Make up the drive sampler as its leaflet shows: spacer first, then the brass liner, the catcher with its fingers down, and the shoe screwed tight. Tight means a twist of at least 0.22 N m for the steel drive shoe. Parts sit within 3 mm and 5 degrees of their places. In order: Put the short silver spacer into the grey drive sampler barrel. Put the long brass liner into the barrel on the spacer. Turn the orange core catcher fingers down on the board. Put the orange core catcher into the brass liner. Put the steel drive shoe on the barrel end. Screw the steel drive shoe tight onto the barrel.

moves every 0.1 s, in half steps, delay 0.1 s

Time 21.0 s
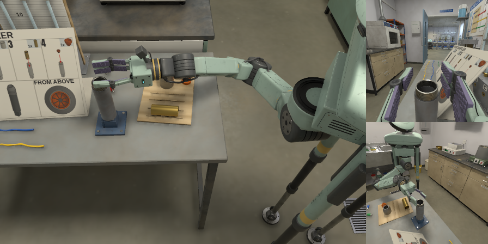C554 R444657406402499483483500598057e573702456

R544500515505504472500
R546514514506506464500e539406530
R542524512506506461500e531406524
R536526512505506462500e521414516
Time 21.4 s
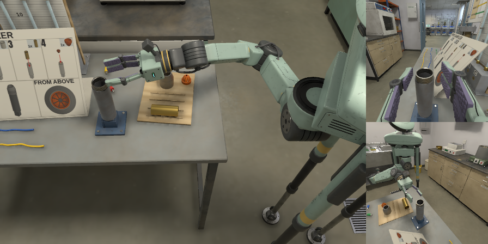C554 R453658408403520487486500599057e579688461

R533530509505506462500e513422510
R533534509505506462500e509428505
R531538508505506462500
R529540510503506461500
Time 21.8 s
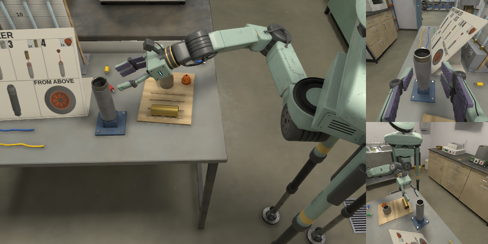C554 R460665410411546492491500600057e583672463

R525536508503506461500
R524536506502506462500
R526540507503506461500
R526540507502506462500
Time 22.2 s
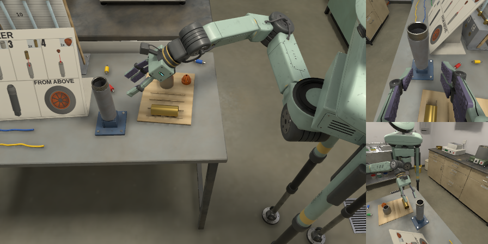C554 R466673412427568496495500600057e581660463

R526538507502506462500
R524540506502506462500
R524540506502506462500
R524540506501506460500
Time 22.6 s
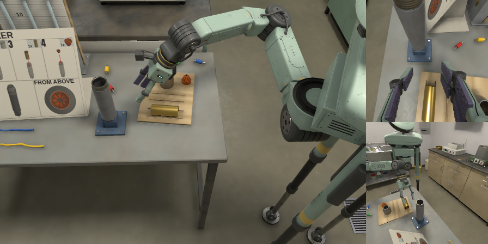C554 R471681413448585500499500600057e577653461

R525540508499506462500
R523538509499506462500
R525538508499506462500
R524536506500506463500
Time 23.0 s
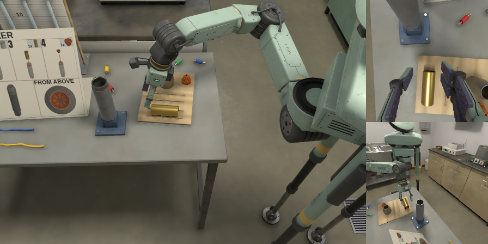C554 R476690415474596500504501600057e570648459

R522532508500506466500
R519528505500506472500
R513520503499504480500
R508514501500502487500
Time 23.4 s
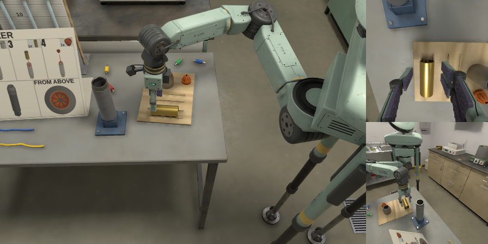C554 R480696416496600500508500600057e563646457

hold
hold
R500500500500500500500
hold
R500504500
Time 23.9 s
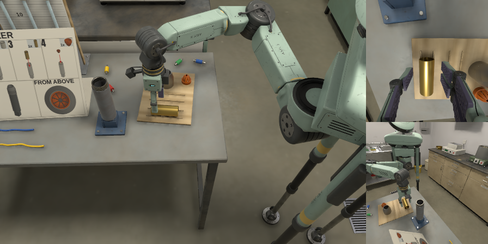C554 R481697416500600500508500600057e561646457

R500518500
R498534501
R497542500
R497538500
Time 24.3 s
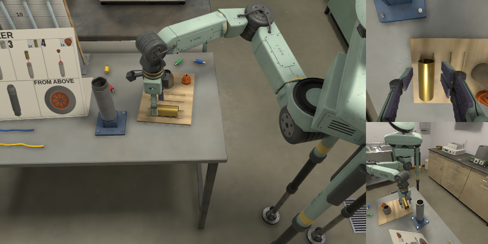C554 R481702416500600500508500600057e561648457

R499528498
R502518499
R502510499
hold
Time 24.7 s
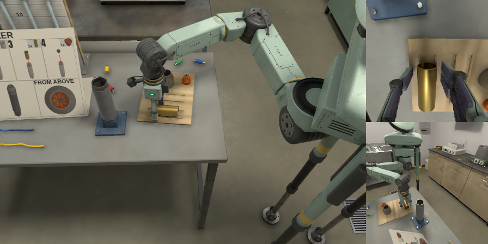C554 R481707416500600500508500600057e561651458

hold
R498498501500500500470
hold
hold
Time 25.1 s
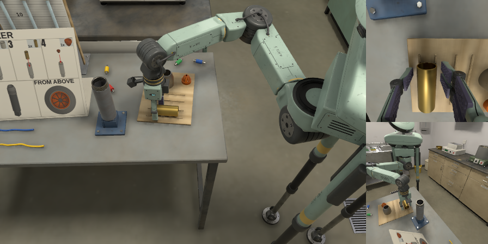C554 R481708416500600500508500600053e561651458

hold
hold
hold
hold
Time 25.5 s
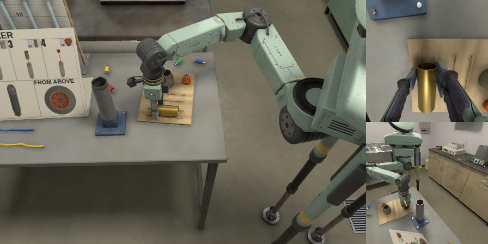C554 R481707416500600500508500600037e561651458

hold
R502496499
R502470499
R502444499
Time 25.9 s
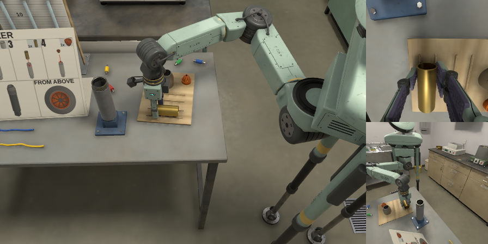C554 R481707416500600500508500600037e561651458

R502438499
R502450499
R500470500
hold
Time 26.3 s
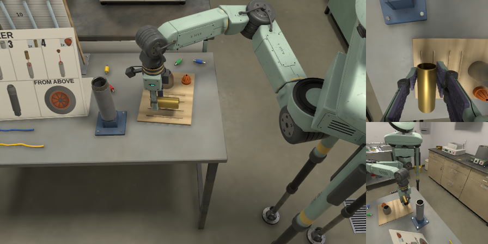C554 R481696416499600500508500600037e561646457

hold
hold
hold
R493484495499498508500
R486470493500496518500
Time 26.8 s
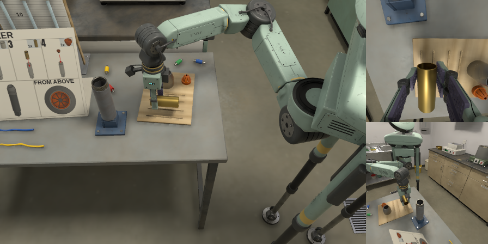C554 R481695416499600500508500600037e561645456

R481456490502496527500
R477452491503494534500
R475448489501494538500
R478446492500494537500
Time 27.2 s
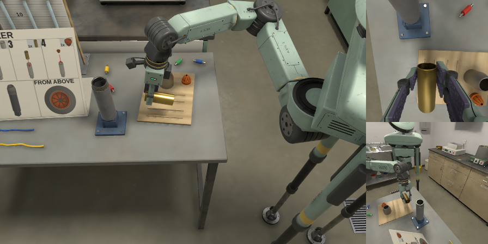C554 R476686414478597501504500600037e566644457

R479446491500494537500
R479446491500494537500e532518513
R479446491498494538500
R478446492498494538500
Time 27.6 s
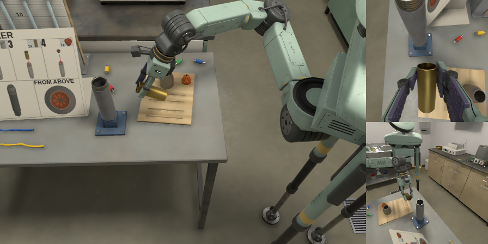C554 R472675412452588500500500600037e573645459

R478446495500494537500
R479444494500494537500
R478444492498494538500
R477444491497492539500
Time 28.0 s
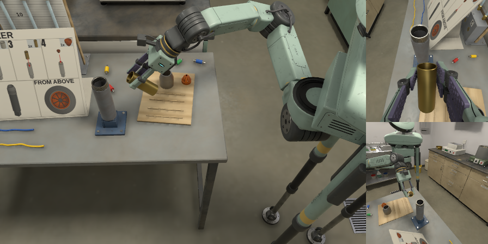C554 R467663411431572497496500600037e579650461

R474444491497492539500
R474444493495494538500
R472448492495494538500
R471450493495494538500
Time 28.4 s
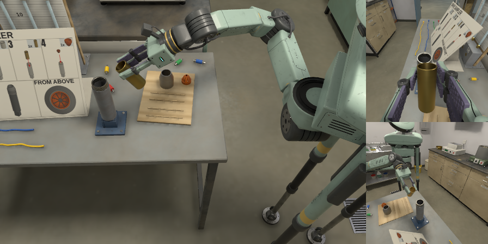C554 R462652409414550492491501600037e581657463

R465452493495494538500
R462456492495494538500
R457462492495494538500
R451470492494494539500
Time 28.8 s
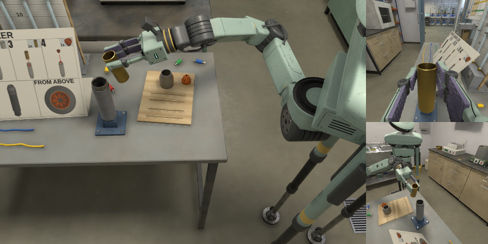C554 R454642407404525486486500599037e579667463

R452484493494494534500
R461496494495496528500
R475500495495498519500
R486502496497498513500
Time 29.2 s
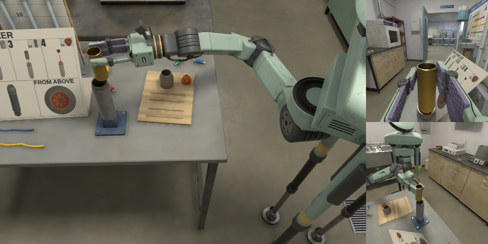C554 R445640406402502482482500598037e571682461

R493502498
hold
hold
hold
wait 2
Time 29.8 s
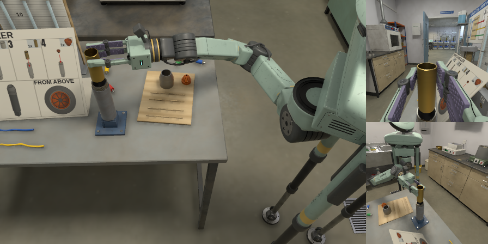C554 R444640406402499482482500598037e569687459

R501498502
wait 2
R500498500
hold
R500500500
R499514498
R497526500
R497532500
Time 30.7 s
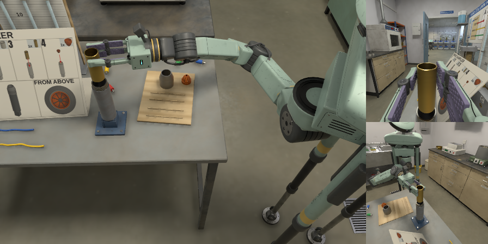C554 R444641406402499482482500598037e569688459

R500532500e510522497
R502534499
R498538501
R497544500
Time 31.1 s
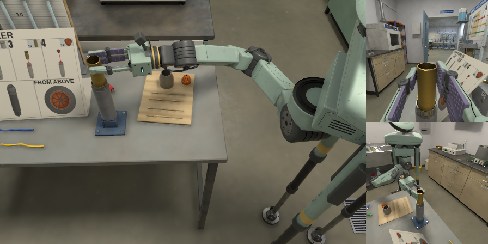C554 R444648406402499482482500598037e571693458

R498542501
R500534500501500502500
R500522500
R500512500
